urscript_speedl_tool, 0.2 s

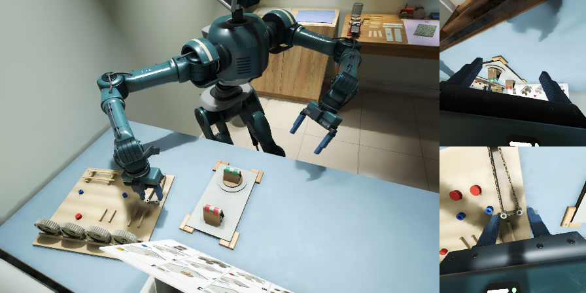R -284 660 476, 0 100 0, 98 0 -18, 53. L 241 586 617, -50 82 -26, 46 0 -89, 110. Base. Camera 712, -6 69 72, 100 9 0

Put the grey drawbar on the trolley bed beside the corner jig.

speedl(in_tool([-0.001, -0.004, 0.036, 0.00, -0.02, 0.02]), a=5) # right
rq_move(125) # right
speedl(in_tool([0.000, 0.000, 0.000, 0.00, 0.00, 0.00]), a=5) # left
rq_move(0) # left
set_base([0.000, 0.000, 0.00])
